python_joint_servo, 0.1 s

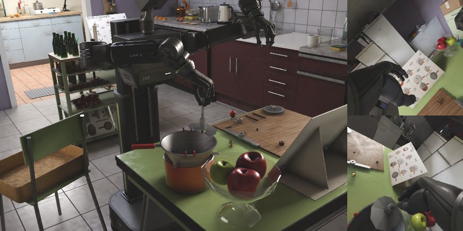R joints 108 37 -100 75 111 -58 -13, 627 -133 277, 1 0 -100, 65 76 1, 0, tips 13 31 104, 20 42 105, 5 45 105, -8 35 48, -18 34 43. L joints 115 67 -81 113 80 -73 39, 523 258 399, 25 -5 -97, -95 17 -26, 42, tips 12 -12 104, 20 -66 105, 5 -67 105, -8 -34 55, -18 -33 50. Torso joints 650. Camera 1502 -818 671, -78 51 -37, 56 83 -4
right.servo_j([1.881, 0.642, -1.745, 1.317, 1.942, -1.005, -0.235])
right.gripper.move(0.000)
right.move_thumb(0.013, 0.031, 0.104)
right.move_index(0.020, 0.042, 0.105)
right.move_middle(0.005, 0.045, 0.105)
right.move_ring(-0.008, 0.035, 0.048)
right.move_little(-0.018, 0.034, 0.043)
left.servo_j([2.004, 1.173, -1.422, 1.969, 1.396, -1.275, 0.679])
left.gripper.move(0.042)
left.move_thumb(0.012, -0.012, 0.104)
left.move_index(0.020, -0.066, 0.105)
left.move_middle(0.005, -0.067, 0.105)
left.move_ring(-0.008, -0.034, 0.055)
left.move_little(-0.018, -0.033, 0.050)
torso.move(0.650)

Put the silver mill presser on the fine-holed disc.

right.servo_j([1.867, 0.765, -1.792, 1.383, 1.932, -0.968, -0.256])
right.move_thumb(0.014, 0.039, 0.102)
right.move_index(0.019, 0.039, 0.104)
right.move_middle(0.005, 0.040, 0.103)
right.move_ring(-0.008, 0.034, 0.048)
left.servo_j([2.005, 1.171, -1.422, 1.967, 1.396, -1.277, 0.678])
left.move_thumb(0.013, -0.012, 0.104)
left.move_middle(0.005, -0.066, 0.105)
left.move_ring(-0.008, -0.034, 0.054)
